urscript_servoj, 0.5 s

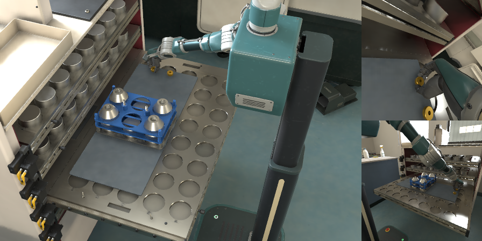R joints 20 37 -24 48 10 -34 57, 545 -498 34, 5 -3 -100, 74 -67 6, 19, tips 15 30 123, 23 64 125, 6 63 124, -10 40 62, -21 39 56. Torso joints 814. Base. Camera -23 999 1394, 19 -66 -73, -96 -29 1
servoj([0.3480, 0.6498, -0.4131, 0.8460, 0.1689, -0.5920, 1.0033])
rq_move(204)
set_thumb([0.015, 0.030, 0.123])
set_index([0.023, 0.064, 0.125])
set_middle([0.006, 0.063, 0.124])
set_ring([-0.010, 0.040, 0.062])
set_little([-0.021, 0.039, 0.056])
set_torso([0.814])
set_base([0.000, 0.000, 0.0000])

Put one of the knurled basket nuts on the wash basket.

servoj([0.2850, 0.7237, -0.4007, 1.0480, 0.2282, -0.6945, 0.9768])
rq_move(243)
set_thumb([0.016, 0.047, 0.118])
set_index([0.023, 0.055, 0.122])
set_middle([0.006, 0.055, 0.121])
set_ring([-0.010, 0.040, 0.058])
set_little([-0.021, 0.040, 0.052])
